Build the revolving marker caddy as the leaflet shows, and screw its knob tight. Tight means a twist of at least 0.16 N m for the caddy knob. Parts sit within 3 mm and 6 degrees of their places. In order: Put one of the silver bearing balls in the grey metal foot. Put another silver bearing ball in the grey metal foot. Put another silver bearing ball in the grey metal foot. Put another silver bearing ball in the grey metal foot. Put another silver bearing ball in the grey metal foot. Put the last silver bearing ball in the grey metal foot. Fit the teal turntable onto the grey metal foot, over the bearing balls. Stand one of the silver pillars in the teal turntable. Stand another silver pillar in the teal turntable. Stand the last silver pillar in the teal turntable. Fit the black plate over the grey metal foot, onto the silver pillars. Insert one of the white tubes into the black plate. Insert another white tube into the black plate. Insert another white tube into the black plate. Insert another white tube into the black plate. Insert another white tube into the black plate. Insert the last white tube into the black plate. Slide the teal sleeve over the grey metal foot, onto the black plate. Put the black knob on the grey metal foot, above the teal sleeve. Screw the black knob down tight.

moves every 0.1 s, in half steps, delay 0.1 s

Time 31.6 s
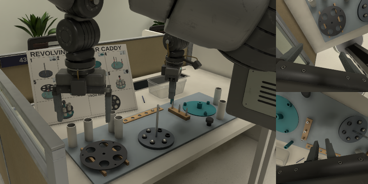C523 R534600476500600500476500403020e578494499 L468581392500600500600500501110e448481343

R442506569501464502500e477510487
R443524566501466502500e476538489
R447548561501468502500e472564487
R465574542500476500500e475584488
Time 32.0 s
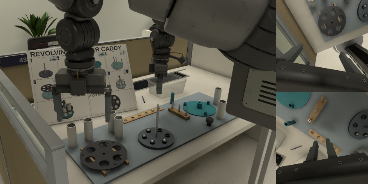C523 R523603490500600500501500400023e574496497 L468581392500600500600500501110e448481343

R481586522e480582487
R494576506503496501500e488566489
R500554500
R499526498501500502500
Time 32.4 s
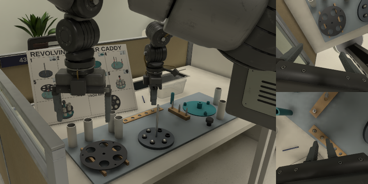C523 R519618495501600500510500400023e570512494 L468581392500600500600500501110e448481343

hold
hold
hold
R500510500
R500522500
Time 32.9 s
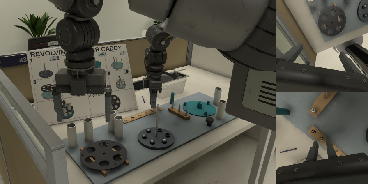C523 R519620495500600500510500400023e569515494 L468581392500600500600500501110e448481343

R502530499
R502526499
R500516500
R500506500
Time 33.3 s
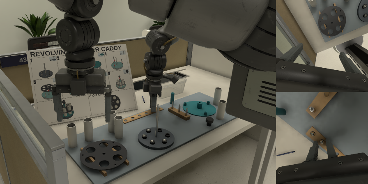C523 R519625495500600500510500400023e569518493 L468581392500600500600500501110e448481343

hold
R500500500500500500485
hold
hold
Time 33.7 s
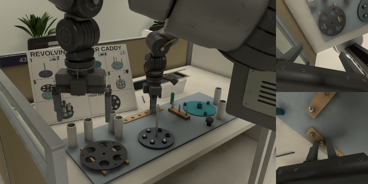C523 R519626495500600500510500400013e569519492 L468581392500600500600500501110e448481343

R502498499500500500496
R502496499
R501484497500498500500
R502470492500496500500
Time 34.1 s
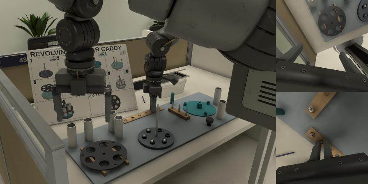C523 R519626495500600500510500400010e569519493 L468581392500600500600500501110e448481343

R503470465500484500500
R506480436500470500500
R508488418500462500500
R509490415500462500500
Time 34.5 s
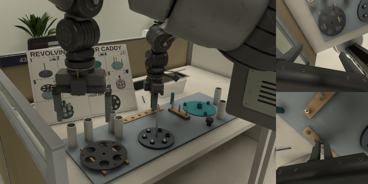C523 R520620486500600500524500403010e569513493 L468581392500600500600500501110e448481343

R507492416499462498500
R507492416499460498500
R508494414500460500500
R509494415500462500500
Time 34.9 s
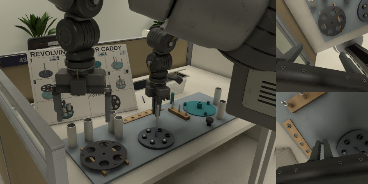C523 R522619471500600500547500412010e565511490 L468581392500600500600500501110e448481343

R508496418500462500500
R507502423499464498500e468496466
R504520452499478498500
R501532480
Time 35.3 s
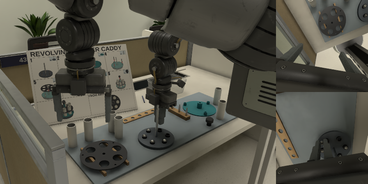C523 R523618454500600500569500427010e559510484 L468581392500600500600500501110e448481343

R502528499498498501500e505532504
Re507514507
hold
hold
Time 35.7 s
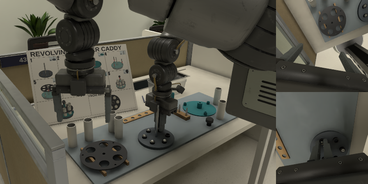C523 R523623452500600500572500430010e559514483 L468581392500600500600500501110e448481343

R499500498500500500514
R500496500500500500509
R501484502
R502470511
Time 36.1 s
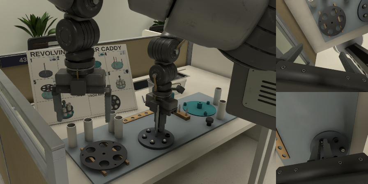C523 R523623451500600500572500430014e559514483 L468581392500600500600500501110e448481343

R503470544500504500500
R505480580500510500500
R507492605500512500500
R508498614500512500503
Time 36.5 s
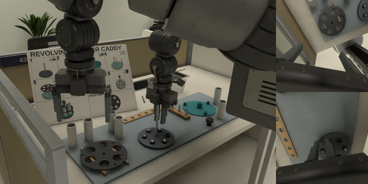C523 R524618459500600500570500428019e563510488 L468581392500600500600500501110e448481343

R508500614500512500500
R508500614500512500504
R507502608500512500500
R507508601502512499500
